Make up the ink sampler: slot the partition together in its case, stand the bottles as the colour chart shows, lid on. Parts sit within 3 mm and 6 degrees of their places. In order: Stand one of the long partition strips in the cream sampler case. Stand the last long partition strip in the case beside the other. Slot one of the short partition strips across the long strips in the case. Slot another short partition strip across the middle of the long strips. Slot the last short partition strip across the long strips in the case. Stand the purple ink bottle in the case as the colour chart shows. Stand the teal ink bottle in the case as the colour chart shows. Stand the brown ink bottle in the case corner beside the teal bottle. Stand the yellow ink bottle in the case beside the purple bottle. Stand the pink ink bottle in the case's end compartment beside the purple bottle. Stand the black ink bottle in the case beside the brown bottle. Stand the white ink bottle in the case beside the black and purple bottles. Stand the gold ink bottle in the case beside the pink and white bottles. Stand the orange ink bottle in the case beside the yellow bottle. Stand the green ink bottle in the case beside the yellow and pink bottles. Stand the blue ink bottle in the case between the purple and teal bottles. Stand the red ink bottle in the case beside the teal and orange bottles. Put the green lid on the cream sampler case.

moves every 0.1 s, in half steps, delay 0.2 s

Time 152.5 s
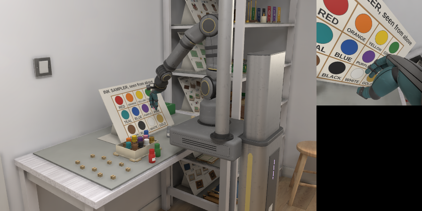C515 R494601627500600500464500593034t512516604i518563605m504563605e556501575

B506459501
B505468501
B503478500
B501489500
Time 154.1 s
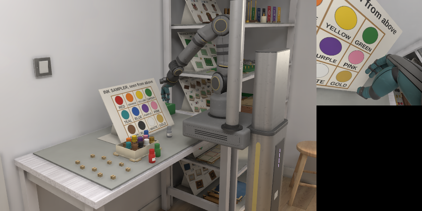C515 R507598649500600500463500593034t512516604i518563605m504563605e572501596

R449526384500490500500
R451530378498490500500
R453532376498490500500
R458532374498490500500
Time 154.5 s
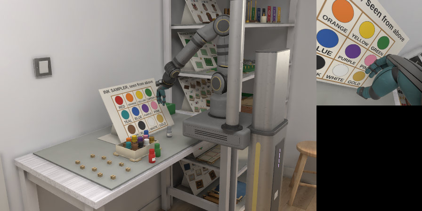C515 R500600634500600501459499591034t512516604i518563605m504563605e571501596

R462534373500490502500
R467534372500490502500
R474534369500488502500
R482534369498488500500
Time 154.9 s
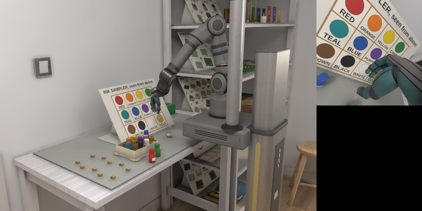C515 R494605613501600500454500589034t512516604i518563605m504563605e562503605

R495534369498488500500
R507534368498490500500
R515534368500490500500e417548470
R521532369500490500500e424550460
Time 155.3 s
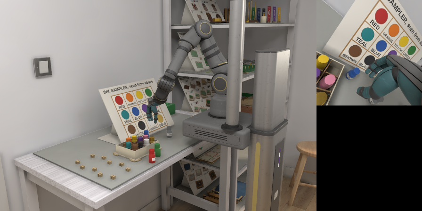C515 R490610592500600500449500586034t512516604i518563605m504563605e547509609

R521530377500490500500e432550452
R523528388498490500500e444546446
R517528418
R511528447
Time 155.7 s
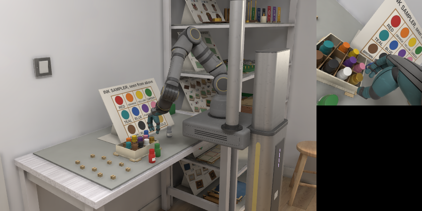C515 R493616570500600501444500583034t512516604i518563605m504563605e534516603

R506520475500498502500
hold
hold
hold
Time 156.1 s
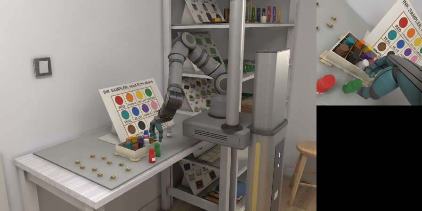C515 R495620559500600500442500581034t512516604i518563605m504563605e528522597

hold
hold
hold
R499498504
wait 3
R500510502t500503500i500497500m500497500
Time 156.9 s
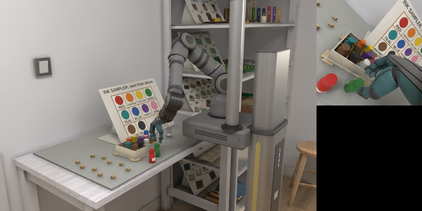C515 R495621559500600500441500581034t512516604i518563605m504563605e528522596

R500522500498500500500t500505500i500492500m500492500
R498532500t500505500i500490500m500490500
R500534500t500505500i500495500m500495500
R501526502t500504500i500496500m500496500
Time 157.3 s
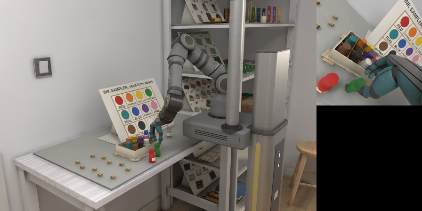C515 R495623559500600500442500581026t513519604i518558605m504558605e527523596

Rt500504500
R501504502t500500499i500499500m500499500
R501498502t500505499i500496499m500498499
R500484502t501510497i499493497m500497498
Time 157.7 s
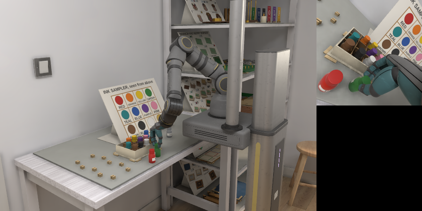C515 R495627559500600500441500581019t513522605i518554606m504553606e525525595

R500466502t501513497i499491497m500496498
R499432504i499493498
R496404509500504500500t501513497i500492498m500496499e546450528
R481396532500514500500
R462408558500528500500i500491497
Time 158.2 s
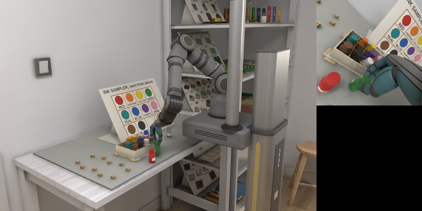C515 R495622559500600500441500581016t513524604i517553605m503553605e527523596

R446438581500538498500
R436466595500546498500
R432486602500550500500
R432498604500550500500e479522534
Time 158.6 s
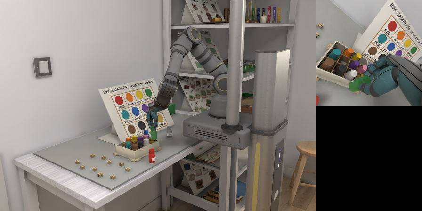C515 R490607566500600499452500588016t513524604i518552605m503553605e535516602

R438516598500546500500t500508498i499494499m500497499e469532531
R447532586502540500500t500509498e462538525
R464544559502528500500i499494498e465536516
R481544534t501511497i500492497m501496498
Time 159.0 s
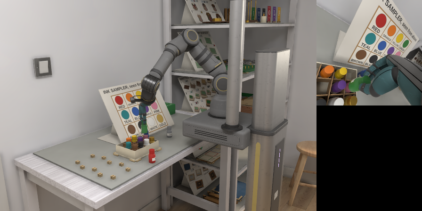C515 R479606582501600499477501597016t513524604i518553605m503553605e532518607

R494532517t501512496
R499518506500502502500
hold
hold
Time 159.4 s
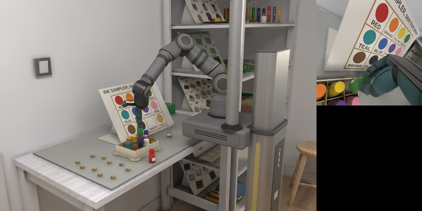C515 R474613589501600500489500599016t512523604i518552605m504553605e527523609

hold
Rt502513497
hold
R498500501
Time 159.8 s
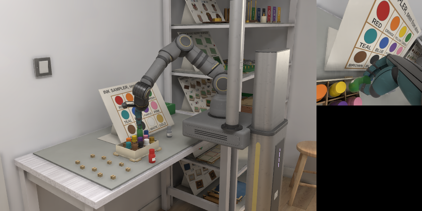C515 R474614589500600500490500599016t512524604i518552605m504553605e527524609

R496512501
R498528501
R500540502
R501546502
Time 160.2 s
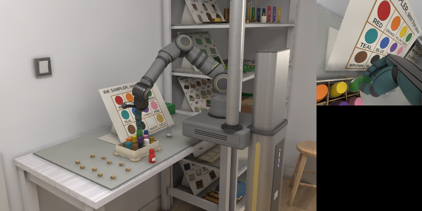C515 R474615589500600500490500599016t513524604i518552605m504553605e526524609

R501544502
R500534502
R501522502
R501510502
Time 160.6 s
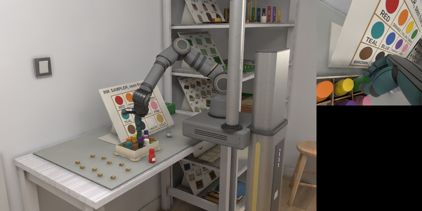C515 R473623589500600500490500599016t513524604i518552605m504553605e523528608

hold
hold
hold
Rt501509497i499494498m500497499
Rt500503499i500498499m500499499
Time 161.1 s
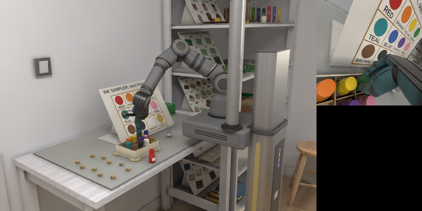C515 R473625589500600500490500599016t513524604i518552605m504553605e522529608

Rt500499500i500501500m500501500
Rt500499500i500501500m500501500
Rt500498500i500502500m500502500
Rt500498500i500502500m500503500
R500484502t500495500i500507500m500506500
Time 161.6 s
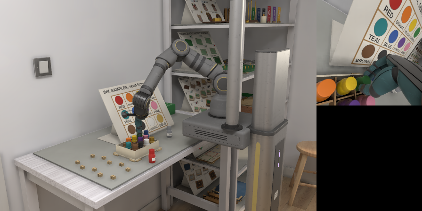C515 R473625589500600500490500599019t513522604i518554605m504554605e522529608

R503468505t500494500i500508500m500507500
R512448524t500496500e530466518
R525440548m500503500e548452531
R539460574
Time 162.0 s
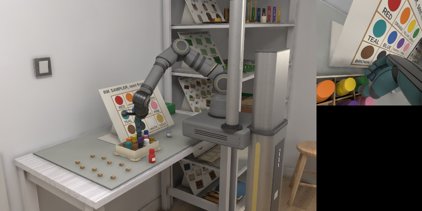C515 R473623589500600500490500599029t512518604i518560605m504560605e523528608

R546490586
R537520572
R523532545
R511528521
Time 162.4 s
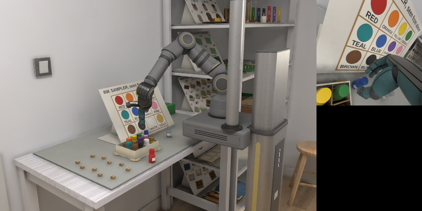C515 R478616598499600500489500599034t512516604i518563605m504562605e531521613

hold
hold
hold
hold
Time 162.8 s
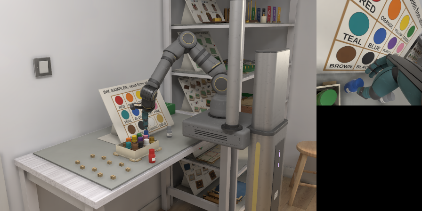C515 R481620604500600500490500599034t512516604i518563605m504562605e532520615

R500510502t500503500i500497500m500498500
R498522500t500505500i500492500m500492500
R498532500t500505500i500490500m500490500
R500534500t500504500i500495500m500495500
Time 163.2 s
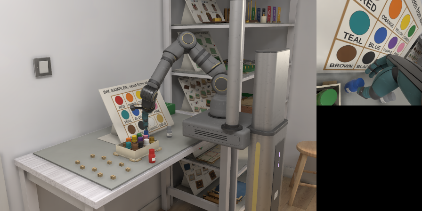C515 R481621604500600500489500599032t512517604i518561605m504561605e531521615

R500524502t500504500i500496500m500496500
Rt500504500m499500500
R501504502500500500500t500501500
R502498500t501504499i499497499m500498499
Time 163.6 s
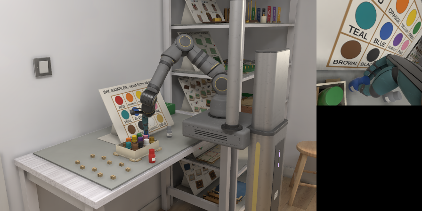C515 R481626604500600500490500599019t513522604i518554605m504554605e528524615

R500486500t501509498i499494498m501496499
R500468500
R500438502t500509498i500494498m500496499e532468504
R499412498e543458501
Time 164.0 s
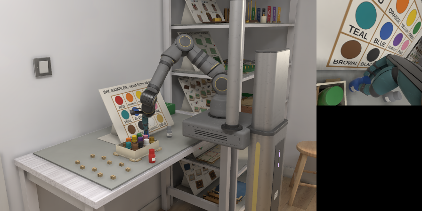C515 R481626604500600500489500599017t513523604i518553605m504553605e528524614

R490398473
R481402444
R471430410t501510497i499494498
R463460387t501512497i499493498m500495498
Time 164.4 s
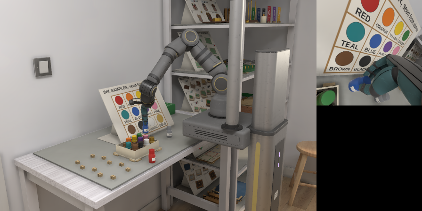C515 R480612601500600500490500599017t512523604i518552605m503553605e534518614

R460484376t501510497i499494498m500496498
R458498374t501511497i500493498m501495498e437558438
R463516385t501513496i500492497e439564439
R471534404i500492498
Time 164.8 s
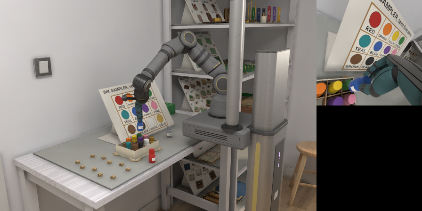C515 R474605584500600500490500599016t512524604i518552605m503553605e530520607

R481544437
R490544466
R497532489
Rt501510497i499494498
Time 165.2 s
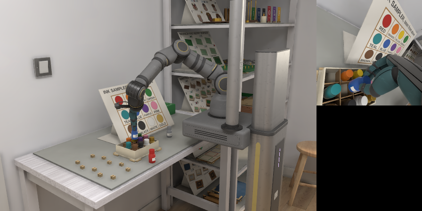C515 R469611569501600500490500599016t512524604i519552605m504553605e521530598

Rt501508498i499495498m500496499
hold
hold
R501502504
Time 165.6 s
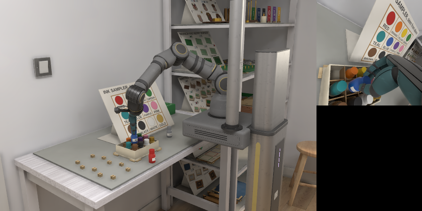C515 R469614568500600500490500599016t512523604i518552605m504553605e520532596

R500506506
R500516508
R500528506
R501544504
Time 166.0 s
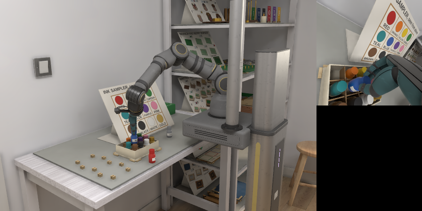C515 R469614568500600500490500599017t513523604i518552605m504553605e520532596

R501552502
R501548502
R501536502
hold
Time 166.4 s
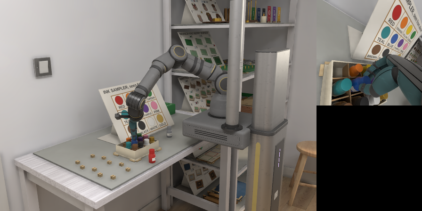C515 R469621569500600500490500599017t513523604i518552605m504553605e518535596

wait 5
R501502502
hold
hold
Rt500504499i500498499m500498499
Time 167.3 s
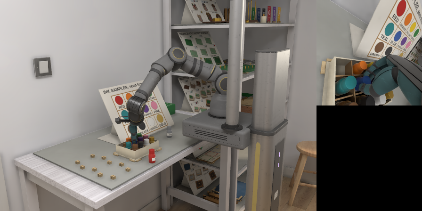C515 R469625569500600500490500599016t513523604i518552605m504553605e517537595

Rt499500500i500500501m500500501
Rt500499500i500501500m500501500
Rt500499500i500502500m500502500
Rt500498500m500503500
R502498500t500497500i500503500m500503500
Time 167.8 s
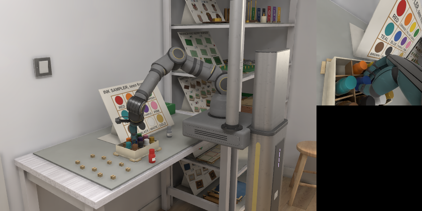C515 R469625569500600500490500599019t513522604i518553606m504554606e517537595

R502488500t500493500i500508500m500508500
R502472500t500495500e504490507
R508450494500498500500e513478507
R517436482500494500500e519468505
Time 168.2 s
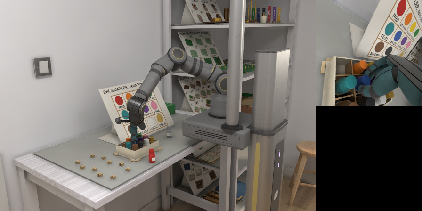C515 R469625569500600500490500599026t512519604i518557605m504558606e517537595

R538446456500486500500e521466491
R559466431500478500500e519472476
R574486412500472500500i499501500e515482465
R580500405500470500500e511492457
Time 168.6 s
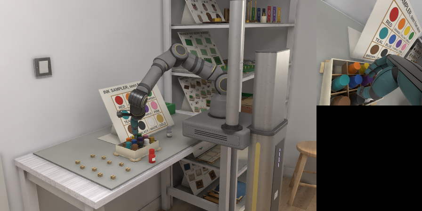C515 R472617566500600500487500599034t512516604i518562605m504563606e520533596

R575510410500472500500
R565520424500476500500
R546528448
R526530472
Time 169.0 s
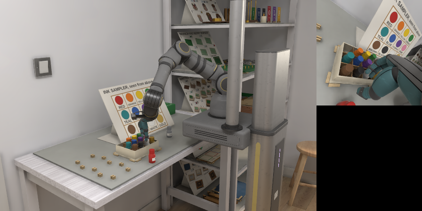C515 R484616551500600500471500596035t512515604i517563605m504563606e522531590

R511522488498496500500
hold
R502504500
hold
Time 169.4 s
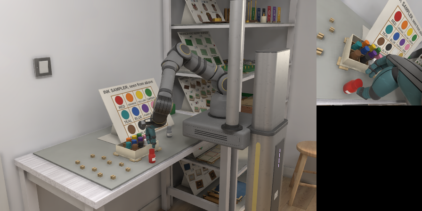C515 R490620544500600500465500594035t512515604i517563605m504563606e522533585

hold
hold
R498510501t500505500i500495500m500494499
R498522500t500511500i500490500m500489499
R498532500t500503500i500499500m500499500
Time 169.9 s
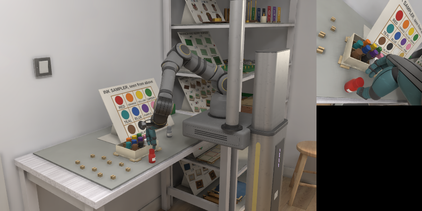C515 R490621544500600500464500593035t512516604i517563605m504563606e522533585

R500534500t501507498i500496499m500498499
R500524502t500502500i500497500m500497500
R500514502500500500500
Rt500496501i500502501
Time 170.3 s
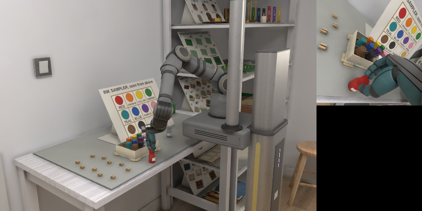C515 R490626543500600500464500593021t513523604i517557605m504557605e520535583

R501498502t500502500i500499500m500501500
R500484502t501509498i500496499m500500499
R499464504i500494498m500499499
R494434507t500504499i500497499m500499500e512470519
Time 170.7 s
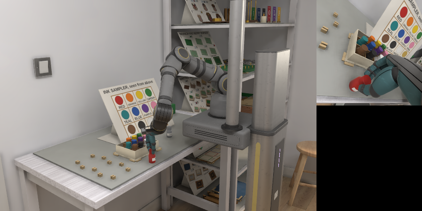C515 R490627543500600500464500593020t513523604i517556606m504555605e520536583

R484410514i500496499m500499500e517460529
R456404534t500505498m500498499
R428416554t501506498i500495499
R404436570t501508498i500494498m500496499
